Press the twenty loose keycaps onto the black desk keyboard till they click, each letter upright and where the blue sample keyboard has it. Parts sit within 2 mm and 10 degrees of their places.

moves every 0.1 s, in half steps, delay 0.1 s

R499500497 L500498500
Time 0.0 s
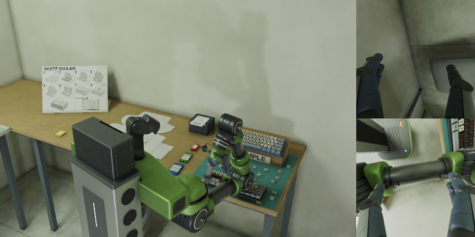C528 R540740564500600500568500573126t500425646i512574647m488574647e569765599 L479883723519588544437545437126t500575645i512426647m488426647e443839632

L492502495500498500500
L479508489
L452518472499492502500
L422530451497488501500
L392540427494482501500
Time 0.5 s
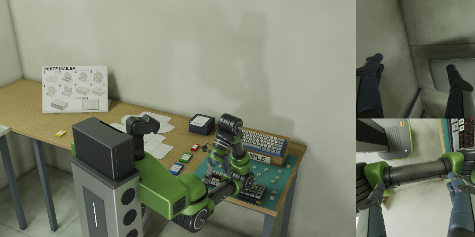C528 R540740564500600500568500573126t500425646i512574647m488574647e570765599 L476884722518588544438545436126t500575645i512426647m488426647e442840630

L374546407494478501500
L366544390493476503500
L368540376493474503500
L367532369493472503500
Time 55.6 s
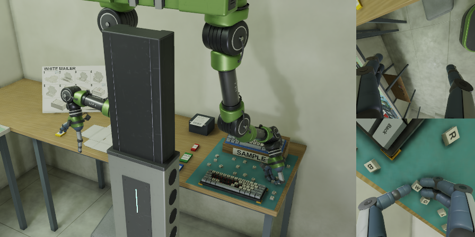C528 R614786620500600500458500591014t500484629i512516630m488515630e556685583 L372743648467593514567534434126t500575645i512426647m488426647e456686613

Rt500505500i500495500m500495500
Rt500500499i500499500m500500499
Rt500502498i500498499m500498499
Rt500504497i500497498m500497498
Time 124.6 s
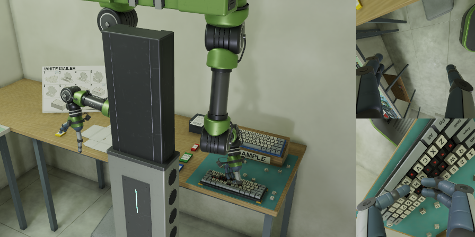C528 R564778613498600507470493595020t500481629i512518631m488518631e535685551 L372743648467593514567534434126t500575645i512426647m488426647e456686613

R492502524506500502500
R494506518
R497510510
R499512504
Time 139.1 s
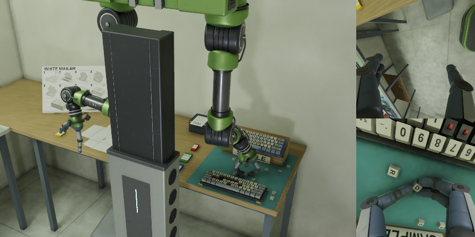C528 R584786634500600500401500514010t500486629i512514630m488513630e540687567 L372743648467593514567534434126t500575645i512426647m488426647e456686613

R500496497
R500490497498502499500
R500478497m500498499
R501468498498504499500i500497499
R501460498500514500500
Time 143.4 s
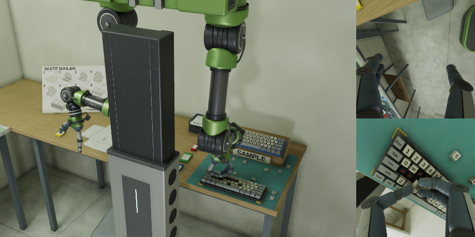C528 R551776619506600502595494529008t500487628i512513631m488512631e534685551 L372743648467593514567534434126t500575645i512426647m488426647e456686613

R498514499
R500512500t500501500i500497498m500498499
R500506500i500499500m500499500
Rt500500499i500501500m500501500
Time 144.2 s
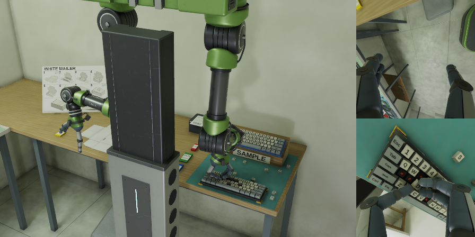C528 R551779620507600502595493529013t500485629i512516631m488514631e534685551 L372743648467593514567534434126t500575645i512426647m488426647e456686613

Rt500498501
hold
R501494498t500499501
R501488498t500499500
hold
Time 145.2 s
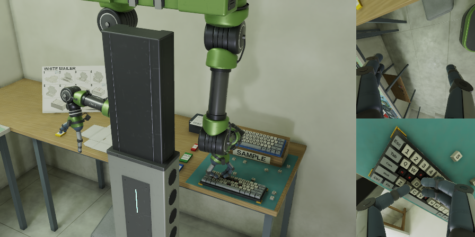C528 R551778620507600502595493529020t500481629i512518631m488518631e534685551 L372743648467593514567534434126t500575645i512426647m488426647e456686613

R524500508502500497500
R525502506501500496500
R519506504
R512510501
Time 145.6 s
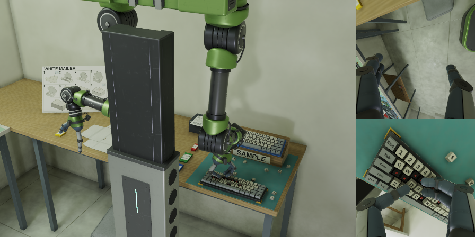C528 R554778621508600503595491529020t500481629i512518631m488518631e534686552 L372743648467593514567534434126t500575645i512426647m488426647e456686613

R504512501
R502510501
hold
hold
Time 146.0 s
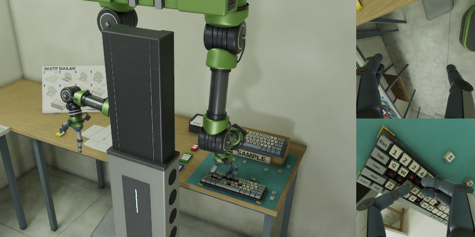C528 R555779621509600502595491529020t500481629i512518631m488518631e534686554 L372743648467593514567534434126t500575645i512426647m488426647e456686613

hold
R515496506502506501500t500495501i500504500m500504500
R534490515502514501500t500494501
R569486530500530503500t500491501i500506500m500506500
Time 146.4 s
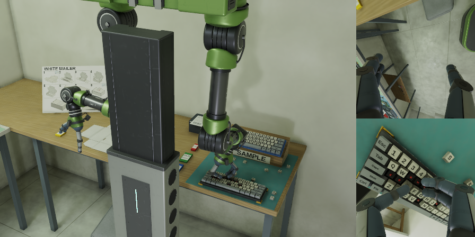C528 R556779621509600503596491528023t500479629i512520631m488520631e534686554 L372743648467593514567534434126t500575645i512426647m488426647e456686613

R600484545499544504500t500495500
R628488558498556506500t500498500
R646494564500564507500
R656498568501568506500
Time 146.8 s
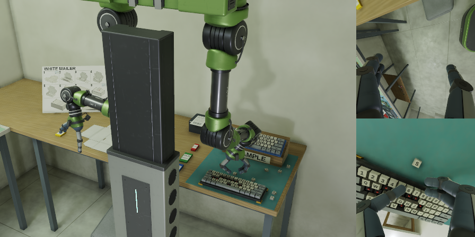C528 R572777629506600500600494504034t500473630i512524631m488524631e538687563 L372743648467593514567534434126t500575645i512426647m488426647e456686613

R658498568501570506500
R654496564501566506500
R641496558503560507500
R610496545502548504500
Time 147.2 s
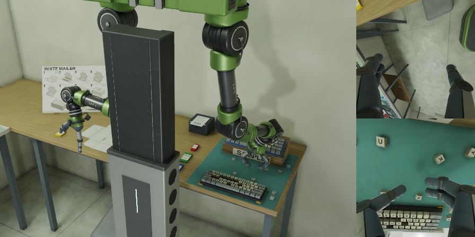C528 R597777640502600499594498466034t500474630i512525631m488525631e553686579 L372743648467593514567534434126t500575645i512426647m488426647e456686613

R578496532503534502500
R542498518503520500500
R519498508
hold
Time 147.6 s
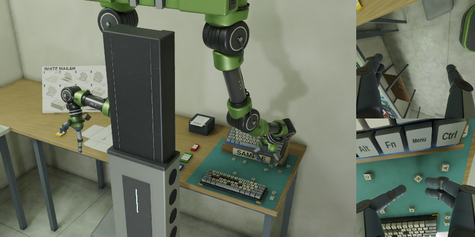C528 R610777645500600500586500449034t500474630i512525631m488525631e565682588 L372743648467593514567534434126t500575645i512426647m488426647e456686613

hold
hold
hold
hold
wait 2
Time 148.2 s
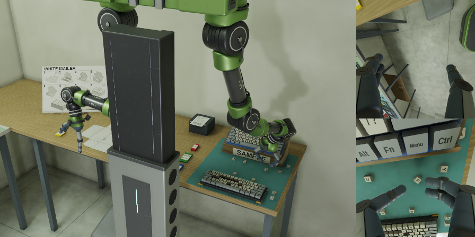C528 R610777646501600501586500449034t500474630i512525631m488525631e565682588 L372743648467593514567534434126t500575645i512426647m488426647e456686613

R498498496
hold
hold
R498498499
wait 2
R498512499t500501499i500499499m500499499
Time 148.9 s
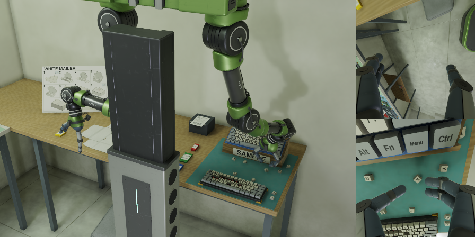C528 R610777645501600501586500449034t500474630i512525631m488525631e565682588 L372743648467593514567534434126t500575645i512426647m488426647e456686613

R498526499499500502500t500504498i500497498m500497499
R498538499t500505500i500495500m500495500
R500540497
R500536497500498500500t500499501i500500501m500500501
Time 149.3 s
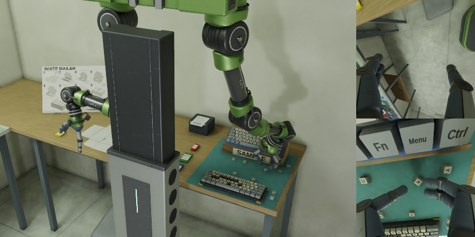C528 R610781645500600500586500449027t500477629i512522630m488522630e567681589 L372743648467593514567534434126t500575645i512426647m488426647e456686613

R498528496t500502499i500498499m500498499
R498516499t500501500i500499500m500499500
Rt500503499i500498499m500498499
Rt500504498i500497499m500497499
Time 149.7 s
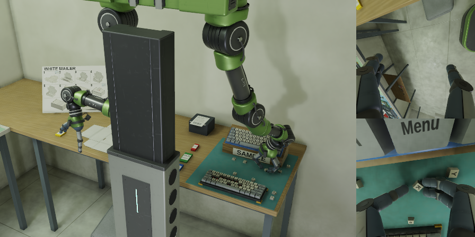C528 R610786645500600500586500449024t500479629i512520630m488520630e571679592 L372743648467593514567534434126t500575645i512426647m488426647e456686613

Rt500503500i500497500m500497500
Rt500504501i500496501m500496501
Ri500496501m500496501
Rt500504501i500495500m500496500
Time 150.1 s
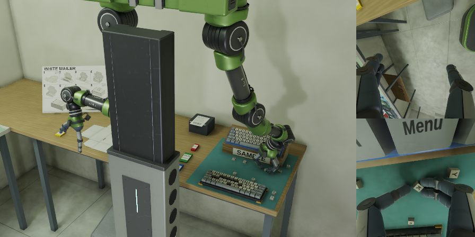C528 R610786645500600500586500449017t500483629i512517631m488517630e571678593 L372743648467593514567534434126t500575645i512426647m488426647e456686613

Rt500505500i500495500m500495500
Rt500505500i500495500m500495500
Rt500501500i500499500m500499500
Rt500502498i500498498m500499498
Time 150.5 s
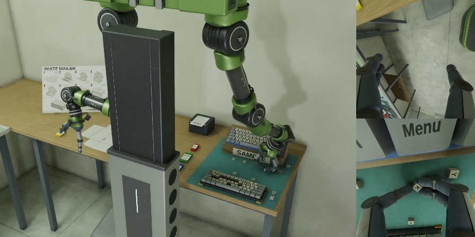C528 R610786645500600500586500449010t500486630i512513631m488513631e571678593 L372743648467593514567534434126t500575645i512426647m488426647e456686613

Rt500504497i500497498m500497498
Ri500497498
hold
Ri500496498
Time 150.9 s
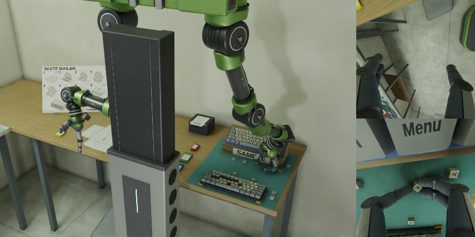C528 R610786645500600500586500449009t500487629i512513631m488513631e571678593 L372743648467593514567534434126t500575645i512426647m488426647e456686613

hold
Rm500496498
hold
hold
R500496497
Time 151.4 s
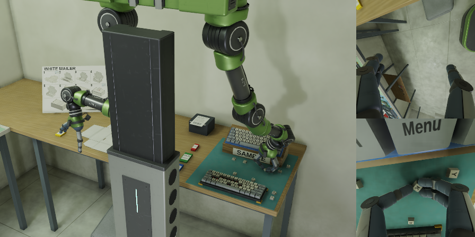C528 R610786645500600500586500449009t500487629i512513631m488513631e571678593 L372743648467593514567534434126t500575645i512426647m488426647e456686613

R500492497
R500480497
R500468500500494500500
R498458499500482500500
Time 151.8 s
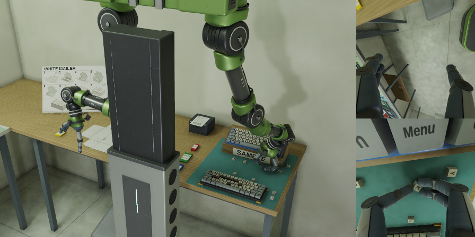C528 R610784645500600500586500449008t500487628i512512631m488513631e570679592 L372743648467593514567534434126t500575645i512426647m488426647e456686613

R498454499500468497500
R501460498500450497500
R498468499500436497500
R500480500498426499500
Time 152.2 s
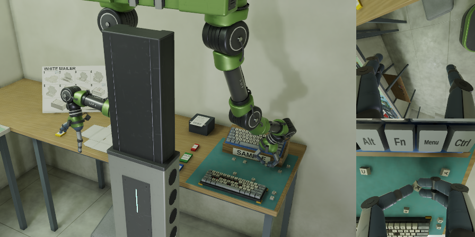C528 R610778645501600500594499467008t500487628i512512631m488513631e568680590 L372743648467593514567534434126t500575645i512426647m488426647e456686613

R497490498498422499500
R495494494498422499500
R485498484500422500500
R473496473501422498500
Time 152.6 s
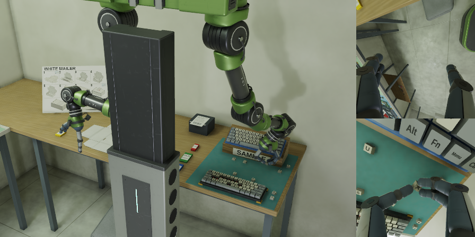C528 R610776645502600500600498510008t500487628i512512631m488513631e570678595 L372743648467593514567534434126t500575645i512426647m488426647e456686613

R459498458501422498500t500502500
R447498447500422497500
R439500438500422497500
R435500436501420498500
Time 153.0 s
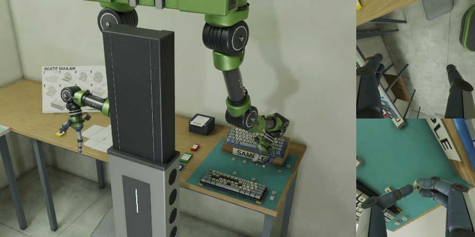C528 R603776639503600502586496551009t500487629i512512631m488513631e564681592 L372743648467593514567534434126t500575645i512426647m488426647e456686613

R436500434501420498500
R436498434501420498500
R436498434501422498500
R436500434501422498500
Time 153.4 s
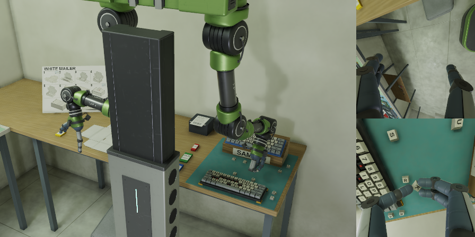C528 R593776628503600504555495583009t500487629i512512631m488513630e552686581 L372743648467593514567534434126t500575645i512426647m488426647e456686613

R436500434501422498500
R436500434501422498500
R436500434502422501500
R440500437502424501500
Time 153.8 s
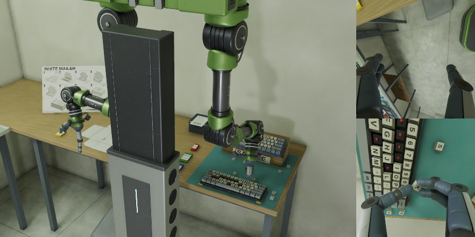C528 R583776618501600506514494599009t500487629i512512631m488513630e541687568 L372743648467593514567534434126t500575645i512426647m488426647e456686613

R445500440502430501500
R458498452501446498500
R470498466501462498500
R484498481501478498500
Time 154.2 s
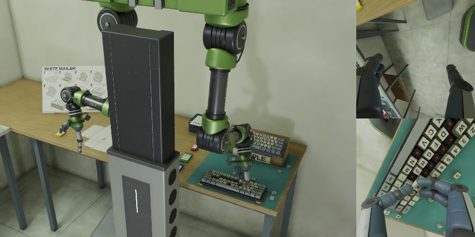C528 R574776609498600506478493597008t500487629i512512631m488513630e533686554 L372743648467593514567534434126t500575645i512426647m488426647e456686613

R491500491
hold
hold
hold
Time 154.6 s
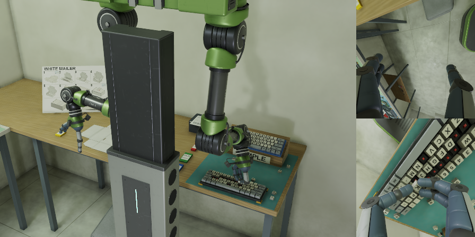C528 R573776608498600507471493595008t500487629i512512631m488513630e532685551 L372743648467593514567534434126t500575645i512426647m488426647e456686613

hold
R500506497
R500512497500500503500
R501516498
R502516501
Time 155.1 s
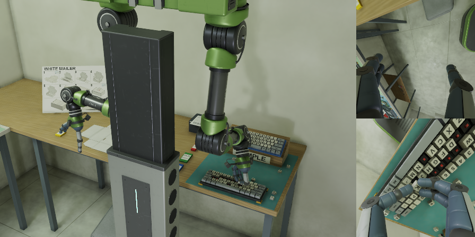C528 R572777608498600507471493595008t500487629i512512631m488513630e532685551 L372743648467593514567534434126t500575645i512426647m488426647e456686613

R500514500
R500510500t500502499i500497498m500497498
R500506500t500501500i500499500m500499500
Rt500499500i500501500m500501500
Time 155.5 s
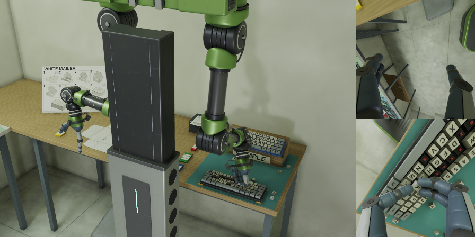C528 R573779608497600507471493595009t500487629i512512631m488513630e532685552 L372743648467593514567534434126t500575645i512426647m488426647e456686613

Rt500498500i500502500m500502500
Rt500496500i500504500m500504500
Rt500495500i500505500m500505500
Rm500503500
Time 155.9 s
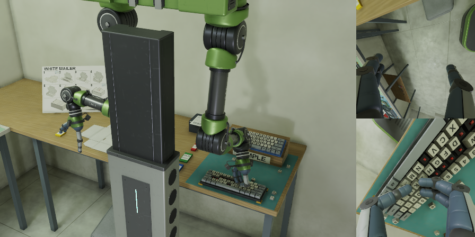C528 R573779608497600507471493595014t500484629i512515631m488515631e533685552 L372743648467593514567534434126t500575645i512426647m488426647e456686613

R500500497m500502500
hold
R500494497
R500490500
R500490500
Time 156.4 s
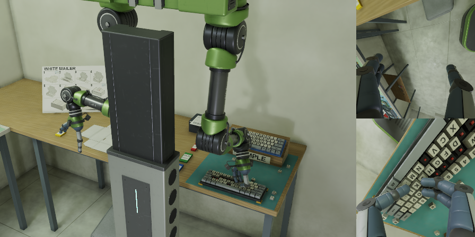C528 R573779608497600507471493595020t500481629i512518631m488518631e532685552 L372743648467593514567534434126t500575645i512426647m488426647e456686613

hold
hold
hold
hold
hold
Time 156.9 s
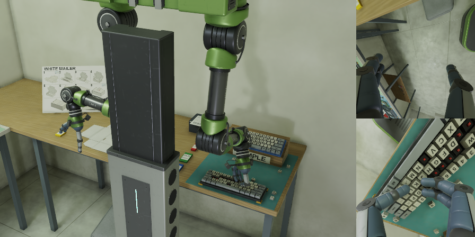C528 R573778608497600507471493595020t500481629i512518631m488518631e532685552 L372743648467593514567534434126t500575645i512426647m488426647e456686613

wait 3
R499498509
R497498518503500500500
R494498525504500501500
R492502524504500501500
R494506518504500501500
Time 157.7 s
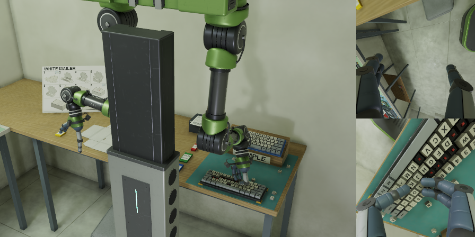C528 R572778611497600508471491595020t500481629i512518631m488518631e533686552 L372743648467593514567534434126t500575645i512426647m488426647e456686613

R496512509
R498512503
R500510500
hold
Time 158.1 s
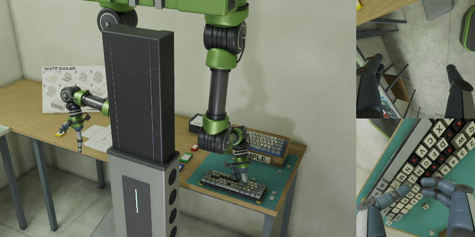C528 R571779613497600509471490595019t500481629i512518631m488518631e534686554 L372743648467593514567534434126t500575645i512426647m488426647e456686613

hold
hold
R513498507500492500500t500494502i500504500m500504500
R527492514498482499500t500493502
R555486530498462499500t500489502i500507500m500506500
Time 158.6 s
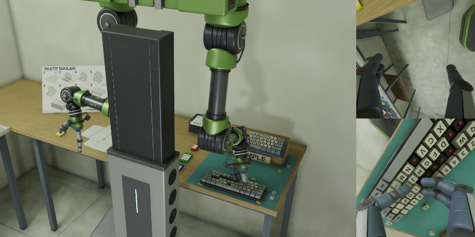C528 R572779613497600509470490595020t500481628i512518631m488519631e534686554 L372743648467593514567534434126t500575645i512426647m488426647e456686613

R580486540497444498500t500491501
R606488555497424498500t500497500m500503500
R623492562495412496500t500501500
R634496567495404494500t500503500
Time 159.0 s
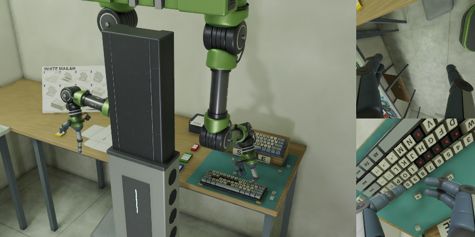C528 R582778619495600507446491584036t500471630i512525631m488524631e537687560 L372743648467593514567534434126t500575645i512426647m488426647e456686613

R637498570496402492500t500502500
R637498570497400490500t500501500
R637498570499402492500
R629496564500408490500
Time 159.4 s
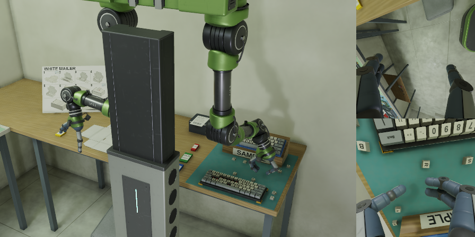C528 R604777630495600502410495544034t500473630i512525631m488525631e544687573 L372743648467593514567534434126t500575645i512426647m488426647e456686613

R617496557501416491500
R590496543501436491500
R562498530502454494500
R534498517
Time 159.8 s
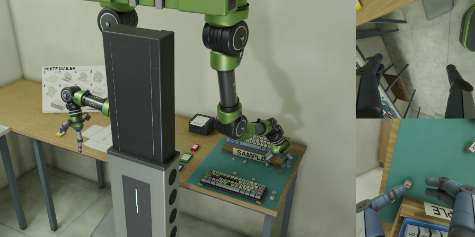C528 R623777640498600499400498498034t500474630i512525631m488525631e554685582 L372743648467593514567534434126t500575645i512426647m488426647e456686613

hold
R504498501501496498500
hold
hold
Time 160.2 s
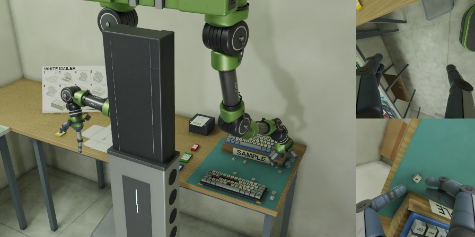C528 R628777642500600500401500487034t500474630i512525631m488525631e556684584 L372743648467593514567534434126t500575645i512426647m488426647e456686613

hold
hold
R498512499t500502499i500499500m500499500
R498526499500498500500t500504498i500497499m500497499
R498538499t500506500i500495500m500495500
